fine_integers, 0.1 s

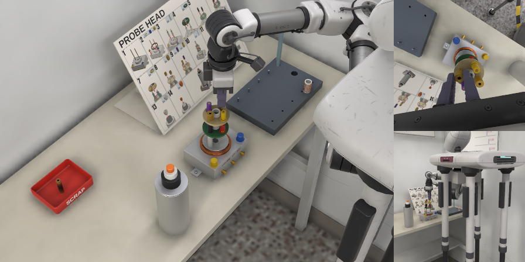R 604 20 200, 0 0 -100, -73 68 0, 17. Base. Camera -97 766 1258, 48 -45 -76, -70 -72 -1
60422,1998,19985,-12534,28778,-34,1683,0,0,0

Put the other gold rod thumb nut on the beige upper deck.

60433,2037,19546,-12502,28779,-27,1075,3,2,0
